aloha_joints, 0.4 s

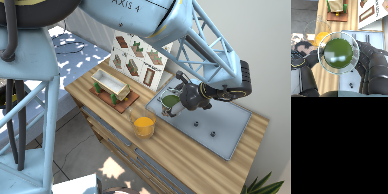R joints 50 25 -28 114 47 69 -51, 360 -462 211, 46 33 -82, 59 -81 1, 87, tips 0 -59 176, 30 47 178, 0 52 178, -30 44 178. Torso joints 516. Base. Camera -10 -265 756, 62 -13 -78, -25 -97 -4
[0.867, 0.430, -0.490, 1.987, 0.817, 1.202, -0.886, 0.57, 0.000, -0.059, 0.176, 0.030, 0.047, 0.178, 0.000, 0.052, 0.178, -0.030, 0.044, 0.178, 0.516, 0.000, 0.000, 0.000]

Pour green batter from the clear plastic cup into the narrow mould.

[0.775, 0.390, -0.451, 2.009, 0.843, 1.137, -0.789, 0.47, 0.000, -0.050, 0.176, 0.030, 0.040, 0.177, 0.000, 0.048, 0.178, -0.030, 0.037, 0.178, 0.516, 0.000, 0.000, 0.000]
